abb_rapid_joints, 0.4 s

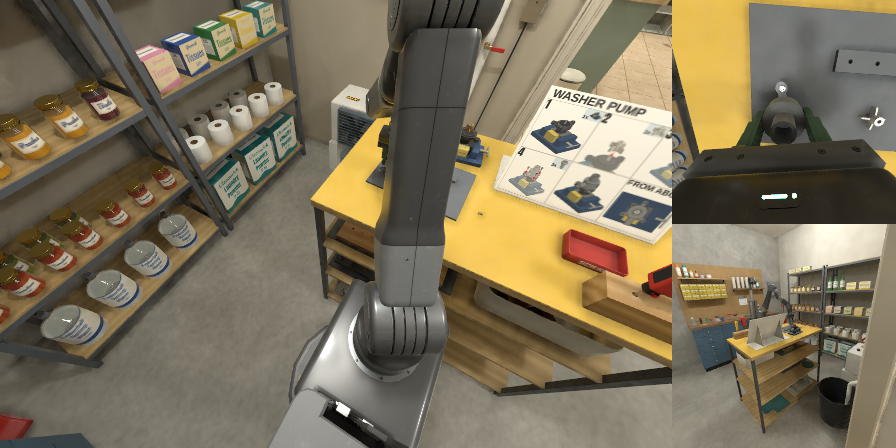R joints -29 38 91 -5 44 27, 543 178 960, 15 1 -99, 9 -100 0, 54. Torso joints 487. Base. Head 29 54. Camera -105 36 1518, 51 28 -81, 48 -88 0
MoveAbsJ [-28.9,37.5,90.6,-4.9,44.1,27.0], vmax, fine, tool0;
g_MoveTo 54.0;
Set_torso [487.2];
Set_base [0.0,0.0,0.0];
Set_head [28.6,54.4];

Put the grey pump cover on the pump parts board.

MoveAbsJ [-28.9,39.8,91.6,-5.2,40.9,27.4], vmax, fine, tool0;
g_MoveTo 41.0;
Set_head [28.5,54.3];
